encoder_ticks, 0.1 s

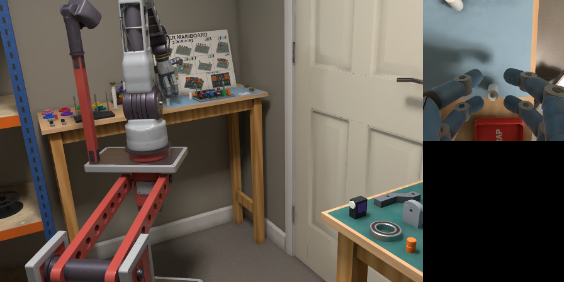R joints -5 -2 132 -11 45 157, 680 -4 907, 9 -12 -99, -82 -57 -1, 24, tips 18 -20 147, 18 20 147, -18 20 146, -18 -20 147. Torso joints 263. Base. Camera -1072 -509 1272, 93 18 -32, 17 -98 -6
1996,2029,3551,1927,2563,3836,24,18,-20,147,18,20,147,-18,20,146,-18,-20,147,263,0,0,2048

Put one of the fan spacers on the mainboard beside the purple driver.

1997,2033,3553,1927,2556,3836,24,18,-20,147,18,20,147,-18,20,146,-18,-20,147,262,0,0,2048
